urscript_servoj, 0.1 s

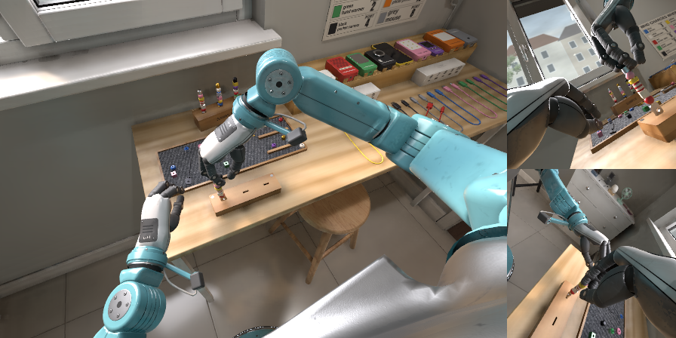R joints 53 42 -42 116 78 -80 -25, 444 -127 116, 1 -1 -100, 17 98 0, 7, tips 15 37 124, 24 58 126, 7 60 127. L joints 12 16 -46 109 -59 -21 80, 484 -26 60, 64 -49 -59, -60 15 -78, 2, tips 15 -38 124, 21 -55 125, 4 -56 125. Torso joints 228. Base. Camera 166 -36 523, 52 -29 -80, -49 -87 0
servoj([0.9293, 0.7270, -0.7262, 2.0291, 1.3591, -1.3963, -0.4287]) # right
rq_move(236) # right
set_thumb([0.015, 0.037, 0.124]) # right
set_index([0.024, 0.058, 0.126]) # right
set_middle([0.007, 0.060, 0.127]) # right
servoj([0.2073, 0.2744, -0.8000, 1.9002, -1.0266, -0.3680, 1.4037]) # left
rq_move(249) # left
set_thumb([0.015, -0.038, 0.124]) # left
set_index([0.021, -0.055, 0.125]) # left
set_middle([0.004, -0.056, 0.125]) # left
set_torso([0.228])
set_base([0.000, 0.000, 0.0000])

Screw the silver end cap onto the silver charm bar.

servoj([0.9512, 0.7004, -0.7370, 2.0183, 1.3505, -1.4080, -0.4112]) # right
rq_move(203) # right
set_thumb([0.015, 0.029, 0.124]) # right
set_index([0.024, 0.065, 0.125]) # right
set_middle([0.007, 0.069, 0.126]) # right
set_index([0.021, -0.056, 0.125]) # left
set_base([0.000, 0.000, -0.0001])
